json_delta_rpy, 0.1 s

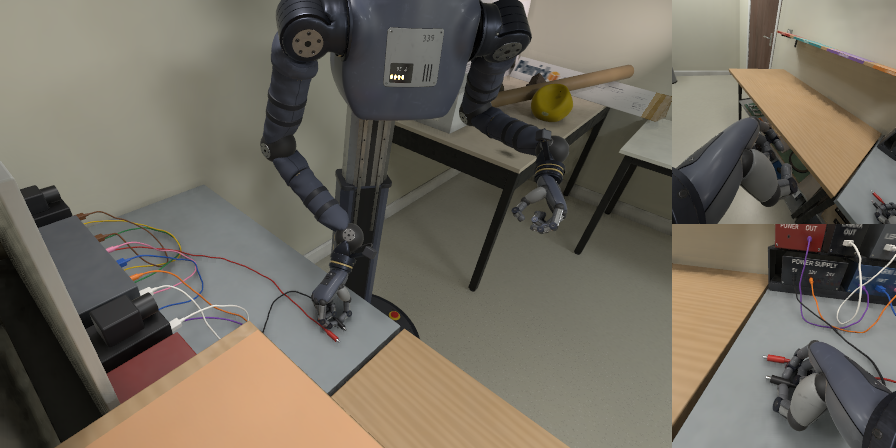R 325 -171 -4, 48 20 -86, 39 -92 1, 1, tips 18 34 106, 19 56 108, 6 44 70, -10 40 61, -21 40 56. L 336 240 269, 19 -74 -64, -97 -25 0, 11, tips 18 -29 107, 17 -65 108, 6 -43 74, -10 -40 66, -21 -39 59. Base. Camera 952 -365 786, -78 21 -59, 22 97 6

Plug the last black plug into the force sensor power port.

{"right": {"position": {"x": -0.2, "y": 0.1, "z": 1.9}, "grip": 0.00, "middle": {"middle_x": 0.0, "middle_y": 0.1, "middle_z": -1.3}}}
